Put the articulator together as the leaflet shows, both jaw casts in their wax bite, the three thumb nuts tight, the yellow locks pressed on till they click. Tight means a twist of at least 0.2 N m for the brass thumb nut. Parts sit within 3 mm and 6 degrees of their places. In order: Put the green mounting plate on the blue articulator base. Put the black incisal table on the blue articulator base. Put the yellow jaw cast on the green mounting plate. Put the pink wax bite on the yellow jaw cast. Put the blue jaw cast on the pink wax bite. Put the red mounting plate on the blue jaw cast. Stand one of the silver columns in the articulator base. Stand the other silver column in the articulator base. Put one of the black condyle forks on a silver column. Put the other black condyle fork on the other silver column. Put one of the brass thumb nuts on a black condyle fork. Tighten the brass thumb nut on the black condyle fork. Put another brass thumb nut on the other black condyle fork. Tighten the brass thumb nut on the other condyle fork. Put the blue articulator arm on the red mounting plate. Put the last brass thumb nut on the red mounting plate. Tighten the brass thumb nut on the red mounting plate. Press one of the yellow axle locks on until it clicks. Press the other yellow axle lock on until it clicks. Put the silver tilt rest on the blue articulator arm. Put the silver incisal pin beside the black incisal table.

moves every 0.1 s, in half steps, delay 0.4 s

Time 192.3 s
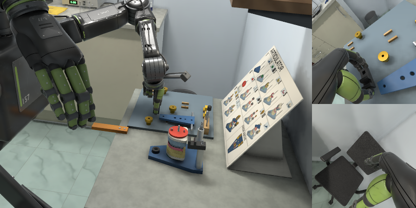C530 R466567363500600500573500431096t515488623i521606624m504606625r487607622l472604602e401555332 L509650506500600500490500400046t515484624i524424625m506424625r490458556l478458551e486573547

L549458428498576499500e499478484
L548458427498576499500e497478488
L548458427498576499500e497484492
L549458428498576499500e498490495
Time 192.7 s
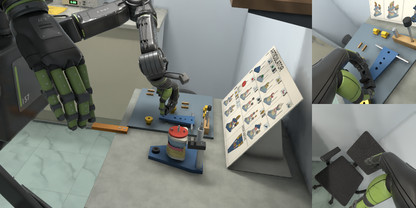C530 R466567363500600500573500431096t515488623i521606624m504606625r487607622l472604602e401555332 L518642491500600499444499417046t515484624i524424625m506424625r490458556l478458551e488569541

L548460430498574499500e500496496
L544466435496570498500e503502495
L532486451496552498500
L521506470496532498500
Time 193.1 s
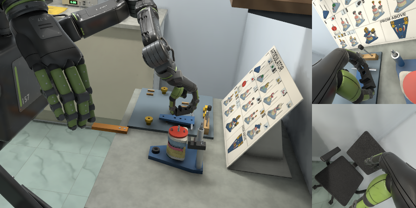C530 R466567363500600500573500431096t515488623i521606624m504606625r487607622l472604602e401555332 L529633475499600499407498462046t515484624i524424625m506424625r490458556l478458551e487564538

L509510486498516499500
hold
hold
hold
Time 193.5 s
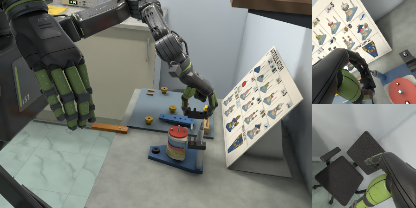C530 R466567363500600500573500431096t515488623i521606624m504606625r487607622l472604602e401555332 L538629462499600499400499507046t515484624i524424625m506424625r490458556l478458551e488564536

hold
L498500504498500499500
L498502504496500500500
L499504502
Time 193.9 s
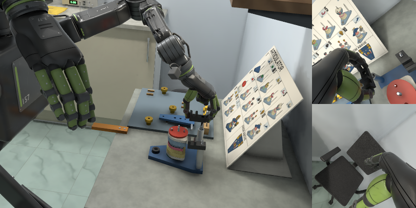C530 R466567363500600500573500431096t515488623i521606624m504606625r487607622l472604602e401555332 L539630461499600499401499511046t515484624i524424625m506424625r490458556l478458551e489566535

L499504502t503476495i498513498m500511498r500499499
L497506501
L497506501
L499506502
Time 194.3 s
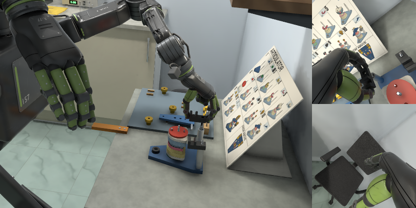C530 R466567363500600500573500431096t515488623i521606624m504606625r487607622l472604602e401555332 L539630461499600497401499511046t515484624i524424625m506424625r490458556l478458551e489566536

L499508502
L498510504
L498508504
L499506502t501477495
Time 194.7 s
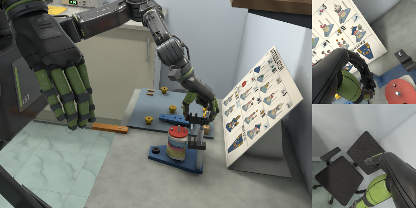C530 R466567363500600500573500431096t515488623i521606624m504606625r487607622l472604602e401555332 L539632461499600497401499511046t516484624i523424625m506424625r490457556l478458551e489567536

L497506501
L497508501
L497510501
L499508502
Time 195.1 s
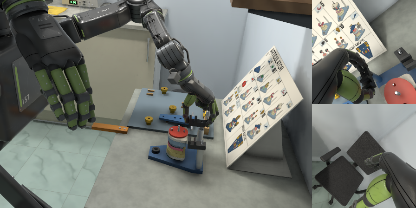C530 R466567363500600500573500431096t515488623i521606624m504606625r487607622l472604602e401555332 L539634461499600497401499511046t516484624i523424625m506424625r490457556l478458551e489568536

L499508502
L496506503
L496504503
hold
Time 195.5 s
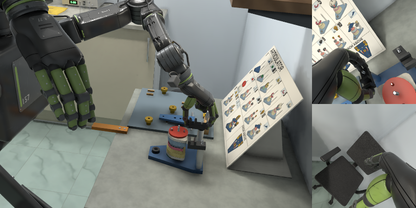C530 R466567363500600500573500431096t515488623i521606624m504606625r487607622l472604602e401555332 L539637461499600497401499511046t516484624i523424625m506424625r490457556l478458551e490569536

Lt500478496i499512498
hold
hold
L499498502500500500500
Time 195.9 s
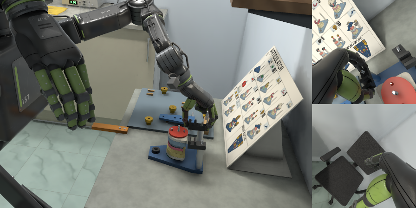C530 R466567363500600500573500431096t515488623i521606624m504606625r487607622l472604602e401555332 L539638461499600497401500511046t515484624i523424625m506424625r490457556l478458551e490570536

hold
hold
hold
Lt501486498i500507499m500506499
L498502504t500498500i500501500m500501500
